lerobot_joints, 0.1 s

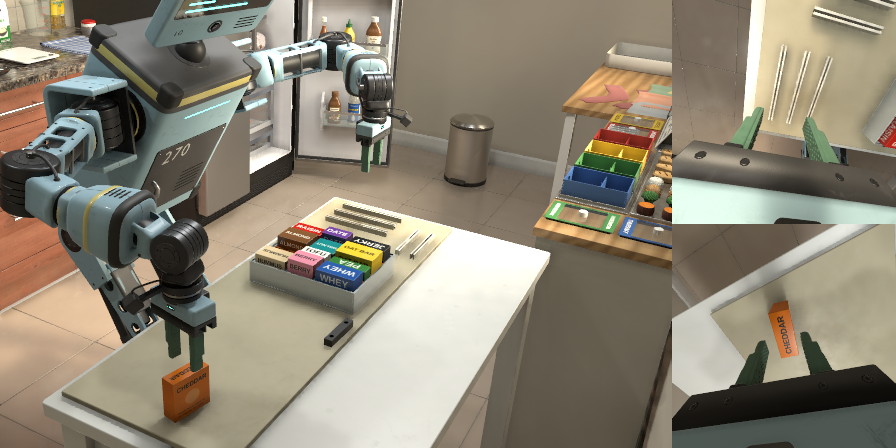R joints 123 69 -102 78 -87 82 -70, 522 -540 123, 1 0 -100, -98 21 -1, 46. L joints 138 70 -110 119 -85 85 -133, 434 351 168, 0 0 -100, -1 -100 0, 56. Torso joints 383. Base. Camera 1202 -1352 876, -41 81 -43, 88 47 5
{"right_j1.pos": 123.1, "right_j2.pos": 69.2, "right_j3.pos": -102.0, "right_j4.pos": 77.5, "right_j5.pos": -86.8, "right_j6.pos": 82.3, "right_j7.pos": -70.1, "right_grip.pos": 42, "left_j1.pos": 137.6, "left_j2.pos": 70.3, "left_j3.pos": -109.7, "left_j4.pos": 118.6, "left_j5.pos": -85.3, "left_j6.pos": 85.3, "left_j7.pos": -133.4, "left_grip.pos": 51, "t1.pos": 382.6, "forward.pos": 0.0, "left.pos": 0.0, "turn_left.pos": 0.0}

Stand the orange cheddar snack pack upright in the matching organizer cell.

{"right_j1.pos": 120.9, "right_j2.pos": 68.5, "right_j3.pos": -102.2, "right_j4.pos": 76.4, "right_j5.pos": -86.5, "right_j6.pos": 80.3, "right_j7.pos": -70.7, "right_grip.pos": 42, "left_j1.pos": 137.6, "left_j2.pos": 70.3, "left_j3.pos": -109.7, "left_j4.pos": 118.6, "left_j5.pos": -85.3, "left_j6.pos": 85.3, "left_j7.pos": -133.4, "left_grip.pos": 51, "t1.pos": 382.6, "forward.pos": 0.0, "left.pos": 0.0, "turn_left.pos": 0.0}
